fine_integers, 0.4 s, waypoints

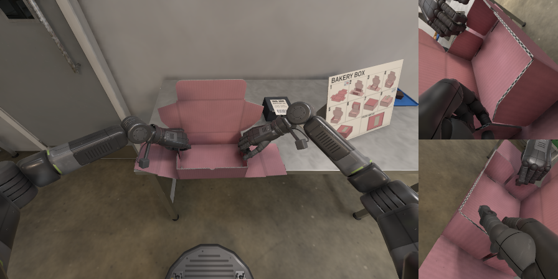R 467 -177 861, 1 0 -100, 4 100 0, 0, tips 64 95 80, 22 71 100, 4 73 106, -13 69 100, -31 61 87. L 499 115 844, 35 -1 -94, -9 100 -4, 0, tips 16 -36 106, 20 -50 106, 6 -45 63, -10 -43 56, -22 -42 51. Base. Head 0 48. Camera 82 -1 1397, 65 0 -76, 0 -100 0
46659,-17721,86074,657,31343,-12,0,6418,9539,7952,2216,7094,9963,420,7336,10645,-1305,6855,10046,-3060,6098,8680,49859,11475,84443,-1290,27836,-354,0,1595,-3624,10562,1957,-5009,10634,637,-4466,6319,-1001,-4291,5574,-2189,-4169,5052,0,0,0,-5,8389

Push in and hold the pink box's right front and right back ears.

46980,-17731,84966,611,30557,-22,0,6418,9536,7957,2319,7097,10068,520,7336,10544,-1310,6878,10011,-3017,6112,8612,49807,11676,83575,-1226,27888,-314,0,2050,-5928,9048,2464,-3016,9048,629,-4471,6387,-1013,-4317,5565,-2114,-4072,5129,-1,-15,7,-26,8365
